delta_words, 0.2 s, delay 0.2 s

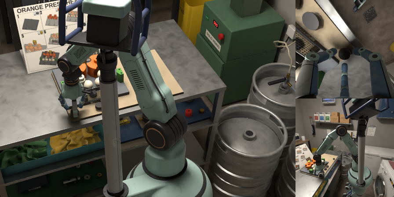R -242 1398 1400, 0 100 0, -73 0 -68, 47, tips 0 -31 147, 27 16 147, -27 15 146. Base. Camera 1444, 3 69 73, 100 -4 0

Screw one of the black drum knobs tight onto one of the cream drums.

R down 13 tipaway 0 close 1t500500500i500500500m500500500
